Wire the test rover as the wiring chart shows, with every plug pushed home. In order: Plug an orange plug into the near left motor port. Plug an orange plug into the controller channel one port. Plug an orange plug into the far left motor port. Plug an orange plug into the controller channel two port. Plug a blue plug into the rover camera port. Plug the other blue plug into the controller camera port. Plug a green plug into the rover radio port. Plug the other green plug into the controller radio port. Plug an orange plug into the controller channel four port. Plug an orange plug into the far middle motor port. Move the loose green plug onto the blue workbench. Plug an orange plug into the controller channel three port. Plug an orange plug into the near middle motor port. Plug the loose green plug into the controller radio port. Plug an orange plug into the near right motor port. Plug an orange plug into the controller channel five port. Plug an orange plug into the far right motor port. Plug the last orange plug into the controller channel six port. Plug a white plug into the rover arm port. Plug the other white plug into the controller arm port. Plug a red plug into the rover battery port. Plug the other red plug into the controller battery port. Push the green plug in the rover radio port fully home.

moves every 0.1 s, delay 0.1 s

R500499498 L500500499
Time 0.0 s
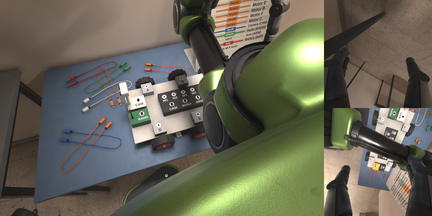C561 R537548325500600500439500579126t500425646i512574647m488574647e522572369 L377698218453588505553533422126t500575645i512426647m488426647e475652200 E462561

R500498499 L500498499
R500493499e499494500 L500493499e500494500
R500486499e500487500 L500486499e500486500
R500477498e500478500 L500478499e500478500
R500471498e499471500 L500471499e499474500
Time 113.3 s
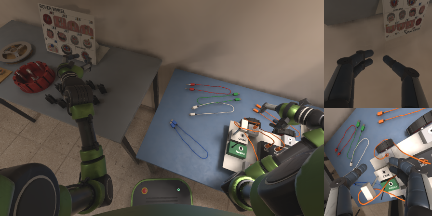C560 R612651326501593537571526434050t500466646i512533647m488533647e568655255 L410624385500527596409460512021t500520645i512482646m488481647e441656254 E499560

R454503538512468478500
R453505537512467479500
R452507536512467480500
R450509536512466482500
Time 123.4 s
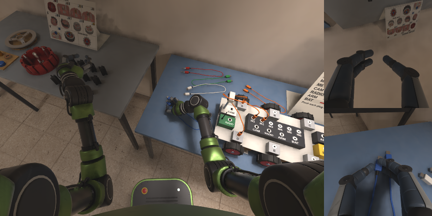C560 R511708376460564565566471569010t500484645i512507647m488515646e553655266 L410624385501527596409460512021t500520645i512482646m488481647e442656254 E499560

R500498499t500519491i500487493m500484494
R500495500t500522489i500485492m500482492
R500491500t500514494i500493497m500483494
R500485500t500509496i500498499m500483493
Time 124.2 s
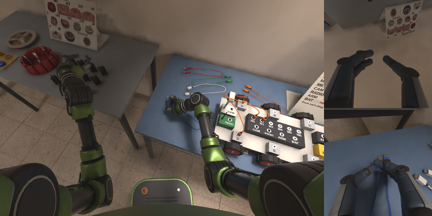C560 R511701376460564565566471569002t500489644i512499642m488515647e553655266 L410624385501527596409460512021t500520645i512482646m488481647e442656254 E499560

hold
hold
R500498500
hold
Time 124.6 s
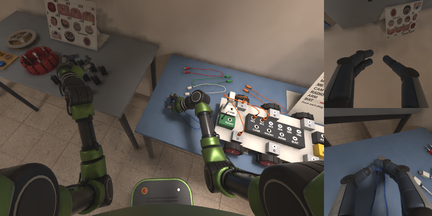C560 R511699376460564565566471569002t500489644i512499643m488515647e553655266 L410624385501527596409460512021t500520645i512482646m488481647e442656254 E499560

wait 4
R499499499
Ri500499500m500485494
hold
hold
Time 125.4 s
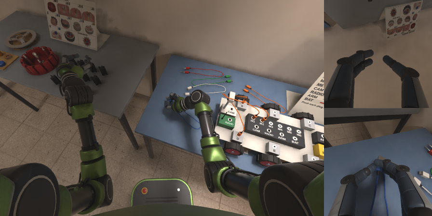C560 R511698376460564565566471569002t500489644i512499643m488515647e552655266 L410624385501527596409460512021t500520645i512482646m488481647e442656254 E499560

hold
R504488499501500501500
R508476500502503503500
R514465507503512507500
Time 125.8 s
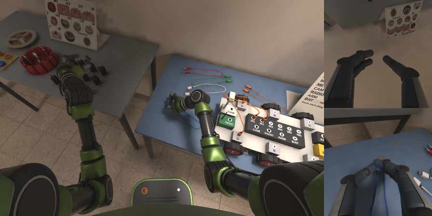C560 R511697376460564566566471569002t500488644i512499643m488515647e552655266 L410624385501527596409460512021t500520645i512482646m488481647e442656254 E499560

R520462514503522511500
R525466522504530514500
R528471526504535515500t500509496i500498499m500484493
R530474525504537517500
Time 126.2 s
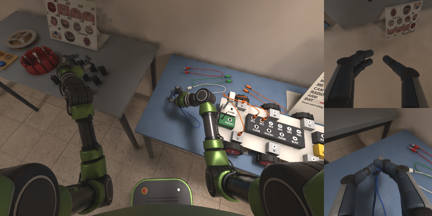C560 R519684383472556578586479546002t500489644i512499643m488515647e553656261 L410624385501527596409460512021t500520645i512482646m488481647e442656254 E499560

R533474520503537519500t500511495i500496498m500482492
R536472513503536521500t500514494i500495498m500480492
R539471507503535523500t500516492i500493496m500478490
R540470500502533526500t500518491i500492496m500476489
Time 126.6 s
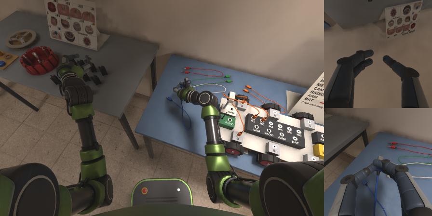C560 R529677388492551586599496512000t500489644i512497642m488515647e554656258 L410624385501527596409460512021t500520645i512482646m488481647e442656254 E499560

R540469496501531528500t500520489i500491494m500474487
R541469493500528530500t500520490i500491495
R542470493498525532500
R543471494497523534500
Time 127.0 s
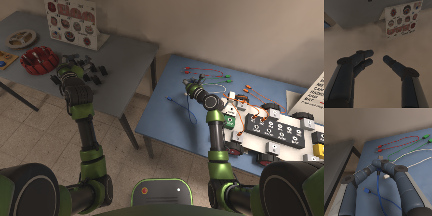C560 R542667388505551586594527478000t500490643i512495641m488515647e554657251 L410624385501527596409460512021t500520645i512482646m488481647e442656254 E499560

R544473496496520536500t500517492i500494497m500475488
R548473502494518537500t500513494i500497498m500478490
R554474507492516537500t500507498i500501501m500482493
R564475512489514535500t500505498i500503501m500484493
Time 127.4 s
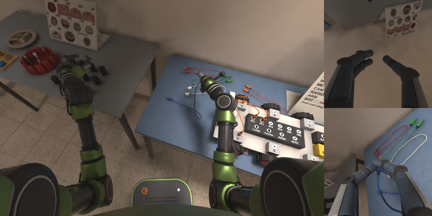C560 R559658388501558581565562455000t500489644i512496642m488515647e555657252 L410624385501527596409460512021t500520645i512482646m488481647e442656254 E499560

R573480513486512533500t500506498i500502501m500484494
R580492505482511532500
R580506493478510531500t500510496i500498499m500483493
R571522476474508529500t500513495i500496498m500481492
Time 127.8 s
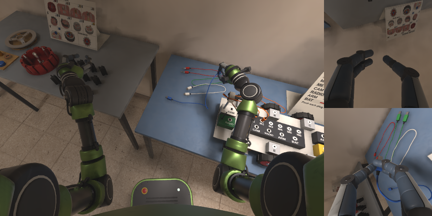C560 R580654390489568572537570439001t500488644i512498643m488514647e560655262 L410624385501527596409460512021t500520645i512482646m488481647e442656254 E499560

R557533461472506528500t500515493i500494497m500479490
R536536449470503527500t500518491i500493496m500477489
R518534442470500527500t500519490i500492495m500475487
R505521439470498528500t500520490i500492495m500474487
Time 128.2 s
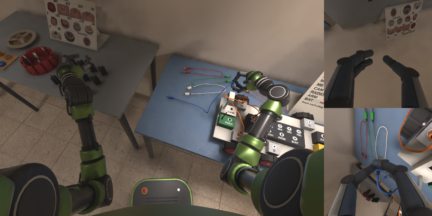C560 R597666375465581547510553416000t500489644i512495641m488515647e569653267 L410624385501527596409460512021t500520645i512482646m488481647e441656254 E499560

R499509438470498527500m500473487
R498500445474497523500
R498498455478496517500t500522487m500477490
R500505472485496510500
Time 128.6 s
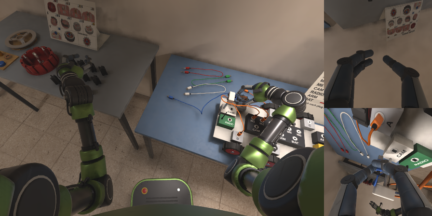C560 R597668359444579525501530405000t500489644i512495641m488515647e572653266 L410624385501527596409460512021t500520645i512482646m488481647e441656254 E499560

R502512486
R503514496496498501500t500519490i500495497m500478490
R502512499498498500500t500514494i500498500m500482493
Rt500508498i500503502m500486495
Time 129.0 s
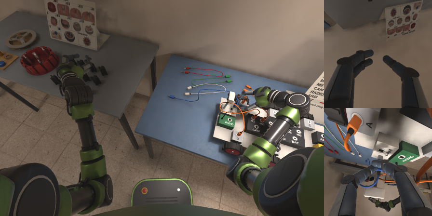C560 R597672354438577515502520402000t500491643i512495641m488516647e574652267 L410624385501527596409460512021t500520645i512482646m488481647e441656254 E499560

R500504499m500487495
Rm500486495
Rt500509496i500499500
hold
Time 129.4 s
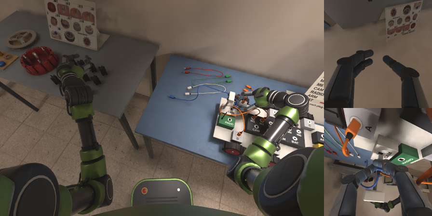C560 R597673354438578513503519402000t500490644i512497643m488516648e574652267 L410624385501527596409460512021t500520645i512482646m488481647e441656254 E499560

hold
hold
hold
hold
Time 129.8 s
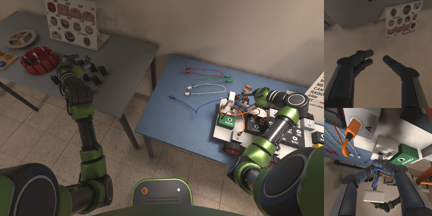C560 R597673354438578513503520402000t500490644i512497643m488516648e574652267 L410624385501527596409460512021t500520645i512482646m488481647e441656254 E499560

hold
hold
hold
hold
